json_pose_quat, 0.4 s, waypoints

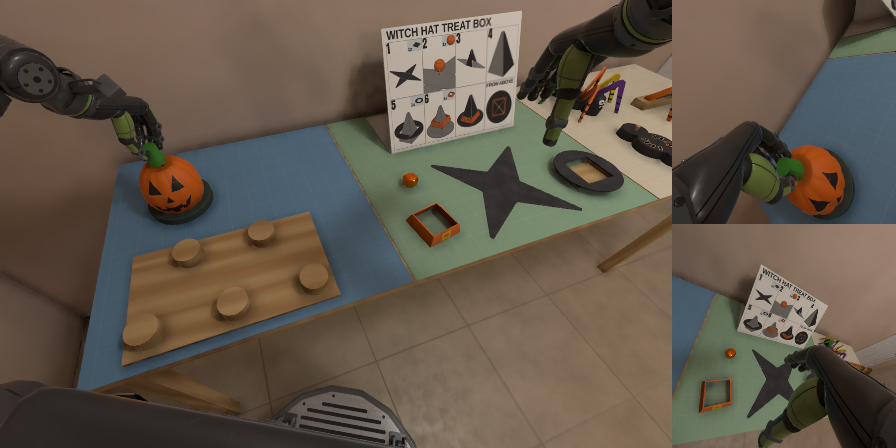R 511 -217 296, 0 0 -100, 100 0 0, 96, tips 15 -12 123, 21 106 124, 4 106 125, -13 107 122, -28 104 102. L 510 452 159, -1 0 -100, -100 1 1, 22, tips 16 -27 124, 21 -64 126, 4 -63 126, -12 -56 122, -28 -57 109. Base. Camera 97 12 516, 61 9 -79, 15 -99 0
{"right": {"position": [0.511, -0.217, 0.296], "rotation": [0.001, -0.707, -0.707, 0.001], "gripper": 0.096, "thumb": [0.015, -0.012, 0.123], "index": [0.021, 0.106, 0.124], "middle": [0.004, 0.106, 0.125], "ring": [-0.013, 0.107, 0.122], "little": [-0.028, 0.104, 0.102]}, "left": {"position": [0.510, 0.452, 0.159], "rotation": [0.003, 0.704, -0.710, -0.005], "gripper": 0.022, "thumb": [0.016, -0.027, 0.124], "index": [0.021, -0.064, 0.126], "middle": [0.004, -0.063, 0.126], "ring": [-0.012, -0.056, 0.122], "little": [-0.028, -0.057, 0.109]}, "base": [0.000, 0.000, 0.000]}

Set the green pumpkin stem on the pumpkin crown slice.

{"right": {"rotation": [0.000, -0.707, -0.707, 0.001]}, "left": {"position": [0.510, 0.453, 0.159], "rotation": [0.001, 0.428, -0.904, -0.001], "gripper": 0.007, "thumb": [0.015, -0.033, 0.123], "index": [0.020, -0.055, 0.124], "middle": [0.004, -0.061, 0.125]}}
